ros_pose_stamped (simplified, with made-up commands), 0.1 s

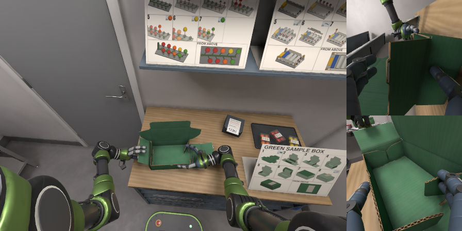R 466 -26 950, 31 88 -36, 94 -35 -6, 119, tips 0 -69 146, 12 65 147, -12 69 146. L 441 194 993, 13 -99 1, 0 -1 -100, 95, tips 0 55 146, 12 -56 147, -12 -56 146. Base. Head 5 53. Camera 101 10 1832, 60 5 -80, 8 -100 0
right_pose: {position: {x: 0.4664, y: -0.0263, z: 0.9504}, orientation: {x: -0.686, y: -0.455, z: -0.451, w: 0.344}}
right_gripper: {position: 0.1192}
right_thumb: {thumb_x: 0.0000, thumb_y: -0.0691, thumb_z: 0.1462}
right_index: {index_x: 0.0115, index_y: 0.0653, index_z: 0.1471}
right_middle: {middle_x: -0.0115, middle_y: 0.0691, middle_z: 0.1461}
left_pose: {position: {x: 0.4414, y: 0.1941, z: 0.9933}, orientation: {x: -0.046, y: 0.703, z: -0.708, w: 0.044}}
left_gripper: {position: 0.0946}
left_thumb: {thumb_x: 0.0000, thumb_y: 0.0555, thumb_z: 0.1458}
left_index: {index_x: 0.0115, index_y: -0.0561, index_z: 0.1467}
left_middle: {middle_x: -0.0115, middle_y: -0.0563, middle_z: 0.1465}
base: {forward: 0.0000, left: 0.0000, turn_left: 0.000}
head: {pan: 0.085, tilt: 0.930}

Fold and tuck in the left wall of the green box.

right_pose: {position: {x: 0.4639, y: -0.0249, z: 0.9405}, orientation: {x: -0.701, y: -0.440, z: -0.429, w: 0.362}}
right_gripper: {position: 0.1036}
right_thumb: {thumb_x: 0.0000, thumb_y: -0.0645, thumb_z: 0.1476}
right_index: {index_x: 0.0115, index_y: 0.0636, index_z: 0.1477}
right_middle: {middle_x: -0.0115, middle_y: 0.0633, middle_z: 0.1478}
left_pose: {position: {x: 0.4506, y: 0.1992, z: 0.9986}, orientation: {x: -0.092, y: 0.711, z: -0.697, w: -0.001}}
left_gripper: {position: 0.1142}
left_thumb: {thumb_x: 0.0000, thumb_y: 0.0680, thumb_z: 0.1458}
left_index: {index_x: 0.0115, index_y: -0.0630, index_z: 0.1467}
left_middle: {middle_x: -0.0115, middle_y: -0.0631, middle_z: 0.1464}
base: {forward: 0.0000, left: -0.0002, turn_left: 0.000}
